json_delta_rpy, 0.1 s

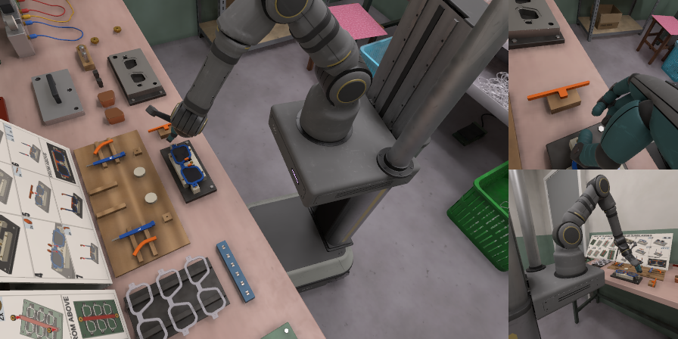R 438 -119 870, 47 -15 -87, -60 -78 -19, 12, tips 15 22 91, 15 57 91, 5 36 62. Base. Camera 461 498 1580, -23 -52 -82, -95 29 9

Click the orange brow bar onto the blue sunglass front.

{"arm": {"position": {"x": 1.0, "y": -3.8, "z": 0.6}, "rotation": {"roll": 0.4, "pitch": 0.7, "yaw": -3.9}}}
